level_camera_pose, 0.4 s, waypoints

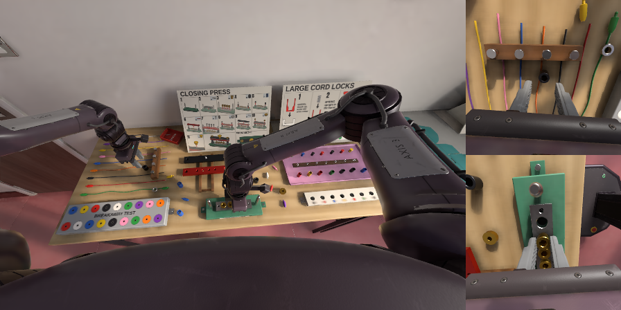R 18 631 194, 0 100 0, 9 0 -100, 21. L -421 625 379, 0 100 0, 9 0 -100, 38. Base. Head -2 56. Camera 694, 0 83 55, 100 0 0
R505658298500600500509500400021 L395656345500600500509500400038 B500500500 E500500

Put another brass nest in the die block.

R505660298500600500509500400000 E499500
